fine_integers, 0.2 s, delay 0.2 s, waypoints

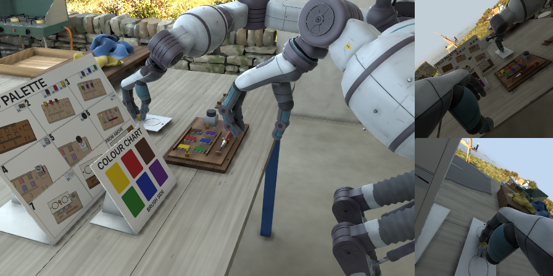R 856 146 37, 0 0 -100, 97 -26 0, 10, tips 22 41 153, 30 71 154, 6 72 155. L 421 443 192, -1 0 -100, -100 9 1, 59, tips 21 -18 153, 30 -98 155, 6 -98 155. Base. Camera 315 1128 540, 26 -84 -48, -96 -30 -1
85593,14595,3678,24943,19089,-69,987,2222,4115,15280,3039,7077,15447,608,7207,15475,42115,44291,19239,21175,-23134,-58,5943,2144,-1818,15336,2981,-9778,15474,559,-9824,15481,0,0,0

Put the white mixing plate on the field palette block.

85573,14593,3994,24939,19087,-76,0,2320,5319,14929,2926,6375,15146,608,6756,15275,42142,44235,19228,21176,-23134,-58,5955,2175,-1812,15335,2976,-9800,15476,563,-9831,15477,-87,2,3
